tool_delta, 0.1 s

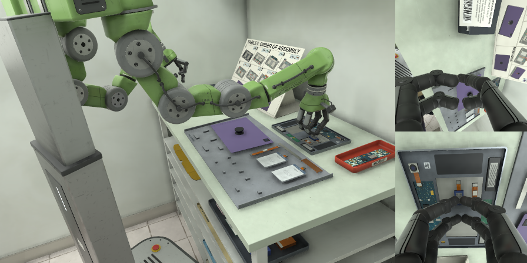R 345 507 921, -2 100 9, -95 1 -32, 0, tips 19 -10 145, 18 6 144, -18 7 144, -18 -7 145. L -113 362 1244, 49 87 -1, 86 -48 19, 0, tips 0 0 147, 18 -11 108, -18 -11 108, -18 11 109. Base. Camera 540, -6 45 89, 99 12 0

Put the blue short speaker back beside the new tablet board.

R500500500500500500505t500498502i500506502m500504502r500496502 L500500500t500500500i500500500m500500500r500500500 B500500500
